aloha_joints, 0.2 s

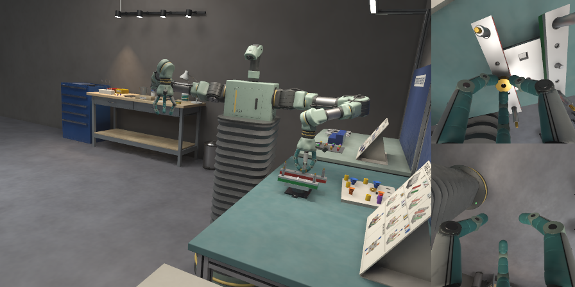R joints 125 88 -99 130 -126 141 -101, 283 -420 270, 0 0 -100, 1 -100 0, 63, tips 0 -39 147, 34 20 147, -34 20 147. L joints 102 75 -114 128 -124 93 31, 351 365 100, 0 1 -100, 99 11 0, 23, tips 0 20 145, 17 -9 145, -17 -9 145. Torso joints 412. Base. Camera 1818 452 513, -92 -33 -23, -36 93 7
[1.775, 1.304, -1.997, 2.234, -2.162, 1.628, 0.549, 0.16, 0.000, 0.020, 0.145, 0.017, -0.009, 0.145, -0.017, -0.009, 0.145, 2.182, 1.543, -1.720, 2.262, -2.206, 2.461, -1.763, 0.44, 0.000, -0.039, 0.147, 0.034, 0.020, 0.147, -0.034, 0.020, 0.147, 0.412, 0.000, 0.000, 0.000]

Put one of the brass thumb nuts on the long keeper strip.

[1.829, 1.297, -2.062, 2.236, -2.149, 1.599, -0.098, 0.06, 0.000, 0.002, 0.136, -0.003, 0.005, 0.132, 0.002, 0.003, 0.133, 2.180, 1.543, -1.717, 2.261, -2.207, 2.463, -1.765, 0.44, 0.000, -0.040, 0.147, 0.034, 0.020, 0.147, -0.034, 0.019, 0.147, 0.411, 0.000, 0.000, 0.000]
